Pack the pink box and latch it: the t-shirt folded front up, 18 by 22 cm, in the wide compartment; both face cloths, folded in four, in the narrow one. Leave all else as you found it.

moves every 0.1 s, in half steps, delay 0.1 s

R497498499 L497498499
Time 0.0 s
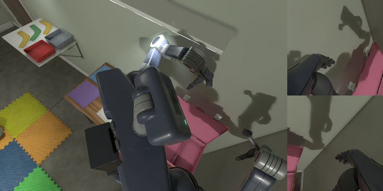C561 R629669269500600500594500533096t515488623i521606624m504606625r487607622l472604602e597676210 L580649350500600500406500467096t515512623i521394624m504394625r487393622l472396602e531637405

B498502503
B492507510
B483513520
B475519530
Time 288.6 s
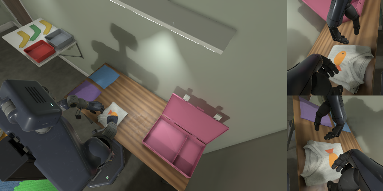C561 R454767335503600502484498599031t515524624i521570626m504570625r488570622l472572609e421736246 L426767358502600502401503487030t515476624i521431626m504430626r488430621l473428609e328735330

hold
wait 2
L499498498500502500500
hold
hold
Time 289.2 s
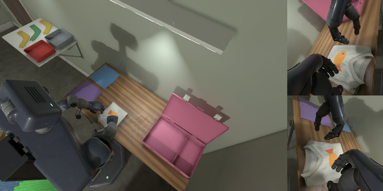C561 R454767335503600503484498599031t515524624i521570626m504570625r488570622l472572609e422736245 L426767358502600502401503487030t515476624i521431626m504430626r488430621l473428609e328735330

R499504498t500498501i500502500m500502501r500503500l500503500 L500504500t500501500i500499500m500499500r500499500l500499500
R500508500501498502500t500495501i500505500m500505501r500505500l500505500 L501508502t500505500i500495500m500495500r500495500l500495500
R499514504501496502500m500504500 L501516504500504500500
R500522506498494501500t500497500 L501524504499506498500e493496511
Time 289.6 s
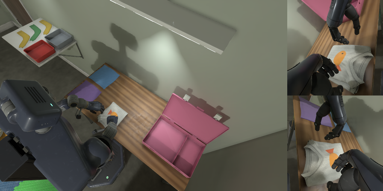C561 R454768335502600503483497599035t515522625i521571626m504572626r488572622l472574609e422736245 L426768359502600502401502487033t515477624i521429626m504429626r488428621l472427609e328735330

R499532509499492503500 L501532504497508499500
R499540509501490502500 L502538506497510499500
R500542506501490502500 L501542504498510501500
R501544502501492502500 L500544500498508501500
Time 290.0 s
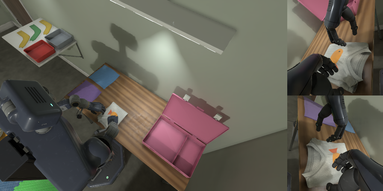C561 R453775337501600502477498597040t515519625i521575626m504574625r488575622l472576609e425739246 L426774360503600501400503494040t515480624i521426626m504426626r488425621l472423609e327734332

R500544500501492502500 L501544497499508498500
R500542500500494500500 L499542498
R500536500 L499534498500504500500
R499528498500498500500 L499528498
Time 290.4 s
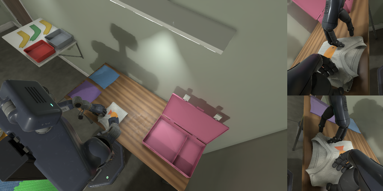C561 R453784338499600502472498596040t515519625i521575626m504574625r488575622l472576609e426740247 L426784360503600500400503499040t515481624i521426626m504426626r488425621l472423609e327734334

R499518498e497496503 L501518497
R501512497500498500500 L499512498
Rm500501501 L497512499m500499500
R499510496
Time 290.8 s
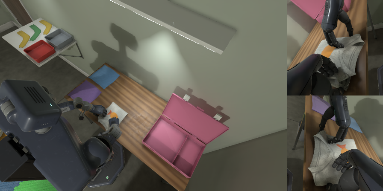C561 R453788338499600503471497596040t515519625i521574625m504574625r488575622l472576609e426739247 L426787360504600500400504500039t515481624i521427625m504427625r488425621l472423609e327734334

Li500498500
Lm500498501
hold
Rm500502501 L497510499499502504500r499500501
Ri501500500 Li500497501m500497502
Rt500505500i500496500m500497501r500495500l500496500 Lt500496500i500502501m500502501r500504500l500504500
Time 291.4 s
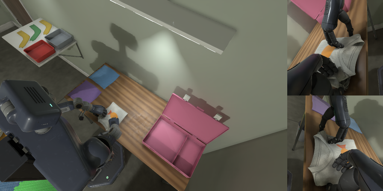C561 R453788338500600504471496595040t515519625i521574625m504574625r488575622l472576609e426739246 L426788360504600500400504501039t515481624i521427625m504427624r488425621l472423609e327734334

Rt500506500i500495500m500496500l500495500 Lt500495500i500503501m500503501r500506500
Rm500495500r500495500l500495500 Li500504500m500504500l500505500
R501510496t500505500i500495500m500495500r500494500l500495500 Lt500496500i500505500m500504500r500505500l500505500
Rt500505500i500494500m500495500l500495500 Lt500496500i500506500m500504500r500506500l500505500
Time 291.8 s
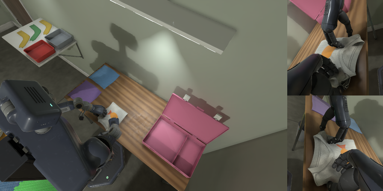C561 R453788338499600504471496595033t515524625i521572626m504571625r488570622l472572609e426739247 L427787360505600500400505501033t515477624i521429626m504429625r487430622l472427609e327734334

Rt500505500m500495500r500494500l501495500 Lm500504500r500506500l500505500
Rt500505500i500494500m500495500r500494500l501495500 Lt500496500i500506499m500504500r500506500l500505500
Rt500505500i500499500m500495500r500494500l500495500 Lt500496500i500501499m500504500r500506500l500505500
Rt500505500m500495500r500494500l500495500 Lt500496500m500504500r500506500l500506500
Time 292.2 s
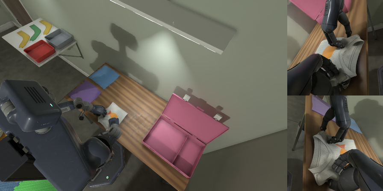C561 R453788338499600504470496595024t515529625i521570626m504566625r488563622l473566609e426739247 L427787360505600500400505501026t515473624i521432626m504432625r487437622l472433609e327734334

Rt500505500m500495500r500494500l500495500 Lt500496500m500504501r500506500l500506500
Rt500505500m500494500r500494500l500495500 Lt500496500i500499500m500499500r500506500l500506500
Rt500506500m500499500r500494500l500495500 Lt500496500r500506500l500506500
Rt500506499r500494499l500495500 Lt500495500r500506500l500506500
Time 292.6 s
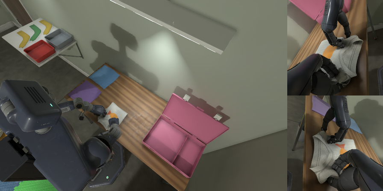C561 R453788338499600504470496595018t515534625i521570626m504564626r487556622l472560609e426739247 L427787360505600500400505501021t515469624i521431625m504434625r487444622l472441609e327734335

Rt500507499r500494499l500495500 Lt500495500i500498501m500499501r500506499l500506500
Rt500507499r500494499l500495500 Lt500495500m500499501r500506499l501506500
Rl500495500 Lt500495500l501505500
Rt500506500l500495500 Lt500495500
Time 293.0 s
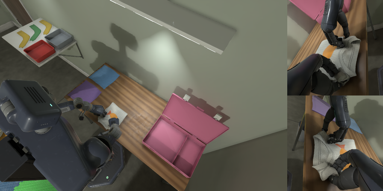C561 R453788338499600504470496595013t515539625i521571626m504565626r487550622l472554609e426739247 L427788360504600500400504501018t515464625i521430625m504432625r487451622l472448610e327734334

Rt500506500 Lt500494500
Lt500493500
Rt501504498i500496499m500498499r500513500l500507500 Lt500493499
Rt501510497i500492499m500495499r500511500l501511500 Lt501493499
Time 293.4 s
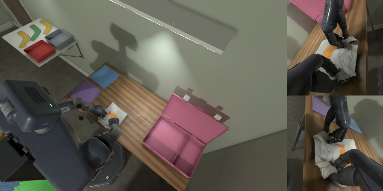C561 R453788338499600504470496595011t514542626i521571626m504565626r487547621l472549609e426739247 L426787360504600500400504501014t514459625i521430625m504431625r487453621l473451610e327734334

Rt502513495i500490498m500494498 Lt501495498i500503500m501501500r500483500l499487500
Lt501492497i500505499m501502500l500483500
Rl500502500 Lt501491496i500506499m500503500
Rm501495499
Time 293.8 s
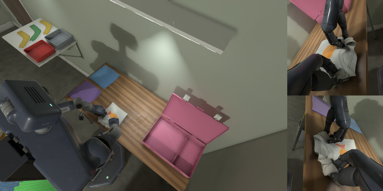C561 R453788338499600504470496595005t515546624i521568625m503564625r487558621l473559609e426739247 L427787360504600500400504501008t515454624i521430625m504431625r487442621l472442610e327734334

Lm500502500
hold
Rt502516494i500490498m500493498 L494510502t502490495i500508498m500503499
R501506496t503527487i500484495m500490497 L494506502t503480489i500514496m500506498
R501498497t504534482i499480494m500488496 L496498501t504474484i499518494m500508497
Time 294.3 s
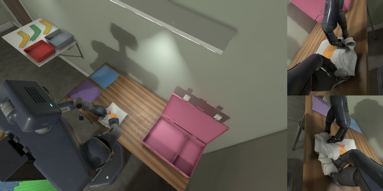C561 R453788338499600504470496595005t515546624i521568625m504564625r487558621l473560609e426739247 L427787360504600500400504501003t515450622i521431625m504432625r487437621l473434610e327734334

R502488499 L496488501t504477486
R503476501t505533482 L499476503
R503464503 L501464504
R506456504 L506456506500498500500
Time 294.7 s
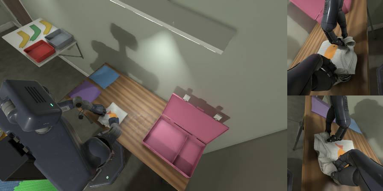C561 R454784338499600503470497595002t514548624i520566625m503563626r487558621l473560609e427740247 L426784360503600500400503501000t514445620i521432625m504435624r487437621l473434610e327734334

R509452507500502500500 L510452509
R510454511 L511454513e520516508
R512456515 L514456514500498500500
R512462515 L514462514
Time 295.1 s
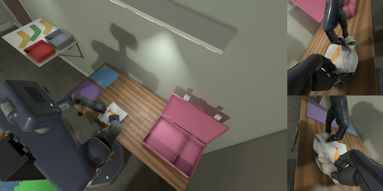C561 R456774340500600503471497596002t514548624i520566625m503563626r487558621l473560609e431743250 L428774363503600500400503500000t514445620i521432625m504435624r487436621l473434610e330737335

R511470513501502502500 L511468513
R509478512 L508476510
R506486506 L506484506
R505492502 L503492503
